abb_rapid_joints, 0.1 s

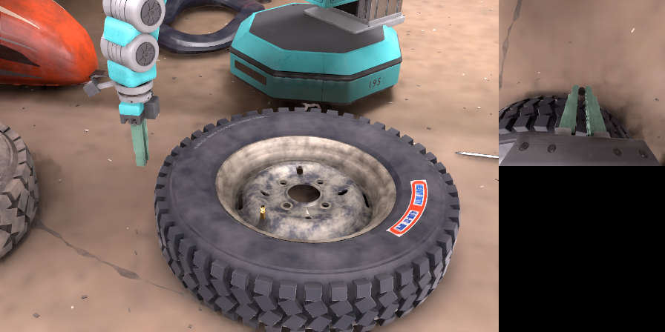R joints -43 26 19 13 -10 16 -121, 659 209 92, 1 0 -100, -71 -70 -1, 11. Torso joints 97. Camera 1046 1082 714, -49 -66 -57, -80 60 1
MoveAbsJ [-42.8,25.9,18.7,13.2,-10.0,15.7,-121.5], vmax, fine, tool0;
g_MoveTo 11.4;
Set_torso [96.6];

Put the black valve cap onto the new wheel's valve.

MoveAbsJ [-41.5,24.4,17.8,13.8,-12.6,16.5,-123.0], vmax, fine, tool0;
g_MoveTo 8.7;
